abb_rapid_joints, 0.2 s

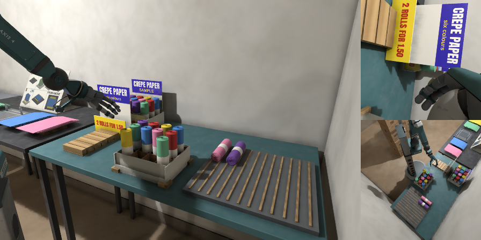R joints 74 0 140 -17 -61, 169 -463 168, -37 -64 -67, 87 -49 0, 44, tips 15 17 125, 21 76 126, 4 76 126. Torso joints 558. Base. Camera -713 -279 432, 83 -46 -32, -48 -88 0
MoveAbsJ [74.1,0.0,139.8,-17.0,-61.4], vmax, fine, tool0;
g_MoveTo 44.0;
Set_thumb [15.2,17.1,124.6];
Set_index [21.2,76.3,125.6];
Set_middle [3.8,75.9,125.7];
Set_torso [558.1];
Set_base [0.0,0.0,0.0];

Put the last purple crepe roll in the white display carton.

MoveAbsJ [75.1,0.7,138.5,-16.2,-59.4], vmax, fine, tool0;
g_MoveTo 44.2;
Set_thumb [15.3,17.1,124.7];
Set_index [21.2,76.6,125.6];
Set_middle [3.8,75.8,125.6];
Set_base [0.3,0.0,0.0];
